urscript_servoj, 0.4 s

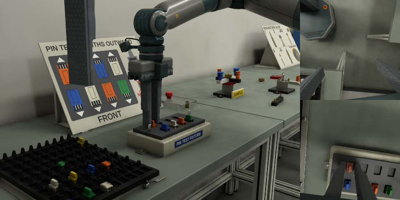R joints 112 35 -115 110 -77 73 82, 567 -170 59, 0 0 -100, -23 -97 0, 23. L joints 8 122 14 121 128 -91 33, 368 436 285, 0 0 -100, 0 100 0, 128. Torso joints 630. Base. Camera 146 641 344, 45 -86 -24, -89 -46 0
servoj([1.9569, 0.6093, -2.0137, 1.9150, -1.3397, 1.2727, 1.4379]) # right
rq_move(209) # right
servoj([0.1377, 2.1269, 0.2437, 2.1185, 2.2416, -1.5839, 0.5846]) # left
rq_move(0) # left
set_torso([0.630])
set_base([0.000, 0.000, 0.0000])

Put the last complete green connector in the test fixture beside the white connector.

servoj([2.0077, 0.4795, -1.9640, 1.8834, -1.2510, 1.2950, 1.5195]) # right
servoj([0.1369, 2.1268, 0.2436, 2.1172, 2.2414, -1.5841, 0.5835]) # left
set_base([0.000, 0.000, -0.0001])
